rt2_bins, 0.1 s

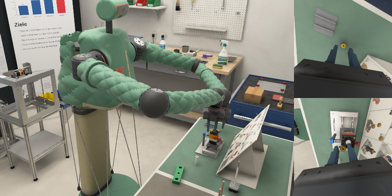R 712 64 134, 0 0 -100, 96 27 0, 27. L 702 285 47, 0 0 -100, 99 16 0, 34. Base. Camera 1040 -1224 900, -46 79 -41, 86 51 1

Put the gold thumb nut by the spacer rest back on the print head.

0 128 128 128 128 128 170 193 128 128 128 128 128 128 177 128 128 128
